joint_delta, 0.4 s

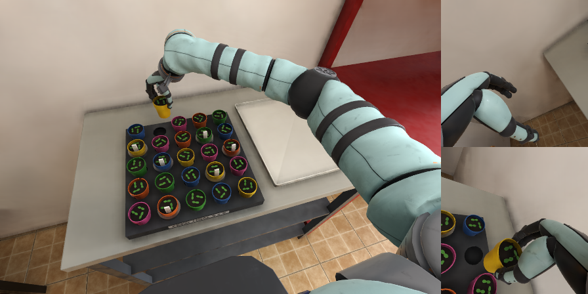R joints 80 31 -62 69 87 -67 34, 617 -13 150, 0 0 -100, 78 62 0, 43, tips 13 10 105, 18 66 105, 4 65 105. L joints 40 94 -19 128 100 -97 94, 429 351 262, 0 0 -100, -97 -26 0, 68, tips 13 1 105, 18 -80 106, 3 -80 106. Torso joints 294. Base. Head -18 48. Camera 107 -22 556, 58 -21 -79, -31 -95 2

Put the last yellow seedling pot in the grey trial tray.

R478434494433473551430485t501517498i499488498m500494499 L501500500501500499501501t500500500i500500500m500500500 B500500500
